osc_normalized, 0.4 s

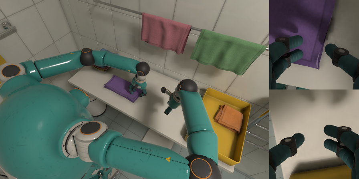R 417 -352 983, 13 23 -97, 99 2 14, 28, tips 0 -23 146, 12 22 147, -12 22 147. L 444 -127 897, -1 16 -99, 9 -98 -16, 32, tips 0 25 146, 12 -24 147, -12 -24 147. Base. Camera -9 -459 1667, 48 37 -79, 58 -81 -2

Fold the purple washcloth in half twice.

[0.000, 0.000, 0.000, 0.000, 0.000, 0.000, 0.56, 0.000, 0.000, 0.000, 0.000, 0.000, 0.000, 0.000, 0.000, 0.000, -0.008, 0.001, -0.087, 0.000, 0.000, 0.000, 0.50, 0.000, 0.000, 0.000, 0.000, 0.000, 0.000, 0.000, 0.000, 0.000, 0.000, 0.000, 0.000]
